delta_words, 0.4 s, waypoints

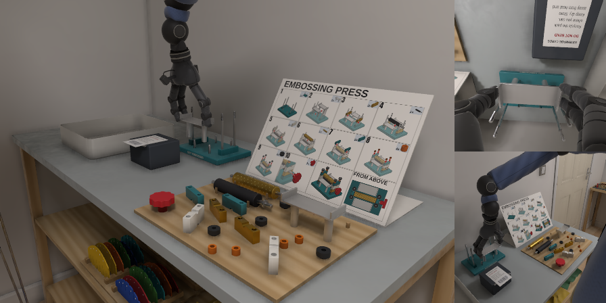R -106 249 1176, 16 98 14, -66 0 75, 111, tips 0 -69 177, 15 65 178, -15 65 178. Base. Camera 389, 0 29 96, 100 0 0

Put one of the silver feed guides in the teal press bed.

R left 2 down 3 away 3 tipaway 0 close 15t500534498i500472499m500472499 B500500500
